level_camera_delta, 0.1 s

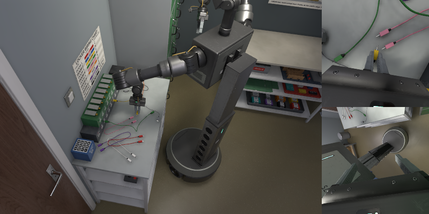R 310 868 1414, -8 83 -55, 3 55 83, 110. L -115 1310 1019, -3 97 -24, -99 0 11, 11. Base. Camera 1348, 3 77 63, 100 -5 0

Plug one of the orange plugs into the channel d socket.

R500500500 L526514497500485500489 B500500500
